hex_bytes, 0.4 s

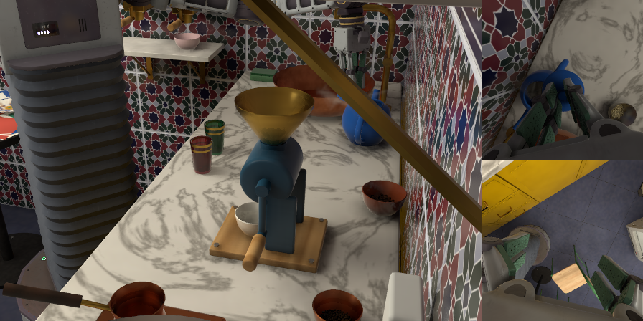R -652 385 966, 0 100 0, -87 0 -49, 112. L 302 477 1346, 9 98 -16, -87 0 -49, 16. Camera 669, 0 47 88, 100 1 0

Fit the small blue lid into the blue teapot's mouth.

8007FA7FE8008008000027DF56C88F800800800FFF
